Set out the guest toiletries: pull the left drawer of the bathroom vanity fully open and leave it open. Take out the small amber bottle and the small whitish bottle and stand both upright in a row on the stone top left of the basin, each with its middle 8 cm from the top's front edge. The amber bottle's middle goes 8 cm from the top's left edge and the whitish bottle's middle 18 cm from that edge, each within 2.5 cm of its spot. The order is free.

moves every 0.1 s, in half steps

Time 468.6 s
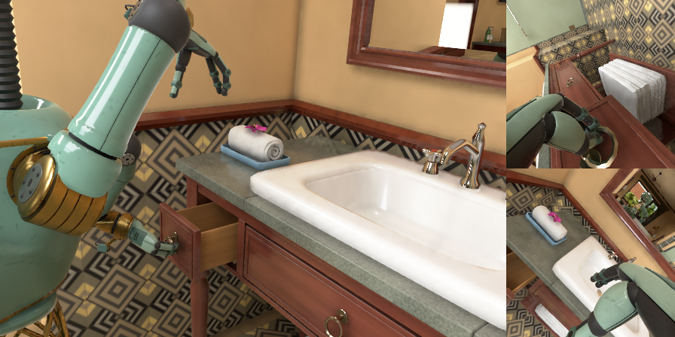C519 R478539460500600500580500560081t513490603i518589604m503590605e473508392 L457642496572542555440500580000t514464603i519458605m504463603e436575479

L415500436t500490496i498510496m500501500e469520525
L415498436t500492497i499509496m499500500e460524530
L417498436i498510496e450530532
L417500436e438532534
L420500437e428532531
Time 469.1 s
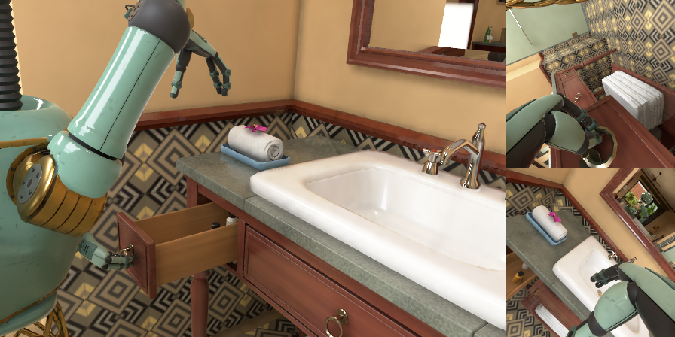C519 R478539460500600500580500560081t513490603i518589604m503590605e473509392 L434643479572542555439499579000t513464603i518457605m503462603e423583486

L427498444500502498500e429532523
L443498456t501490496i499512495m501501500e444524515
L459498468t501488495i499514493m501502499e459516508
L468498475t501485494i500516493m501503499e467510507
L472500478t501482492i499517491m500504498e471506506
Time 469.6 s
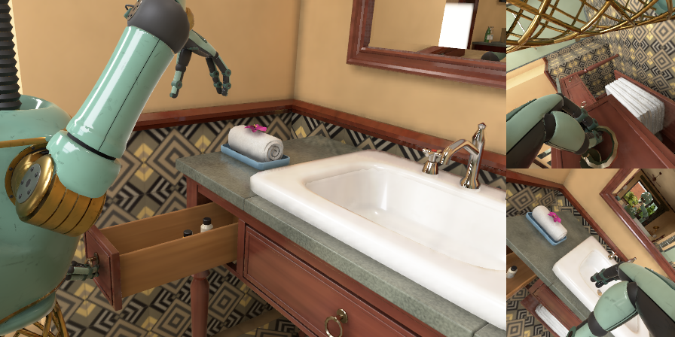C519 R478539460500600500580500560081t513490603i518589604m503590605e473509392 L420642468572542555439500580000t514463603i519458605m504463603e408590490

L484500486t501480490i497518491m500504498e483502505
Lt502478488i497520489m500504497
hold
Lt503478488i498521489m501504498
Lt502484493i498515493m501503499
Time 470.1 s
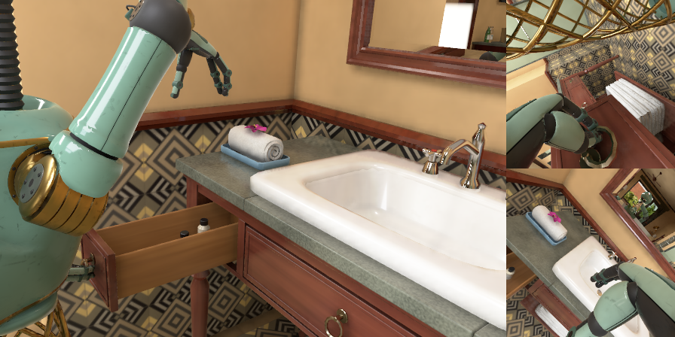C519 R479539460500600500580500560081t513490603i518589604m503590605e473509392 L419642467573541555440500580000t513462603i518457605m503464602e406590490

L495498491t500495498i499505498m500501499
L497498492t500501500i500499500m499500500e495492507
Lt500501500i500498500m499498500e491488509
L495498491t500502500i500497500m499496500e489492508
L483490482t500503500i500496500m499493501e479496507
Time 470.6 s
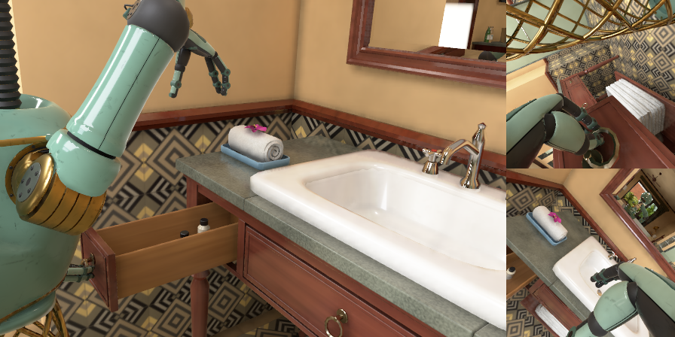C519 R478539460500600500580500560081t513490603i518589604m503590605e473508392 L418642466573541555440500580000t513467604i518454606m502461604e403589491

L470480476t499503499i500497499m499492499e465498509
R500500498 L462468479t499511499i500488499m500484500e456488515
L465454493t499521500i500483499m501478500e451468526
L470434515i500482500m501484501e447432540
L479420536498500500500m502488500e454402543
